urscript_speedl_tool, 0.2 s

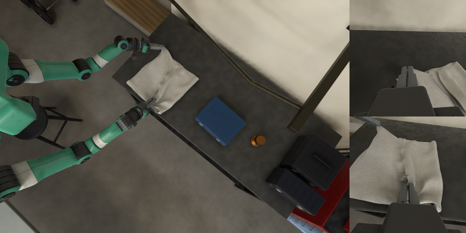R -126 1096 301, 48 62 62, 79 0 -61, 3. L -79 1079 607, 81 55 21, 46 -36 -81, 2. Base. Camera 1139, -1 98 19, 100 1 0

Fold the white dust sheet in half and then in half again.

speedl(in_tool([0.000, 0.000, 0.000, 0.00, 0.00, 0.00]), a=5) # right
rq_move(255) # right
speedl(in_tool([-0.007, -0.014, 0.000, -0.10, -0.02, -0.57]), a=5) # left
rq_move(255) # left
set_base([0.000, 0.000, 0.00])
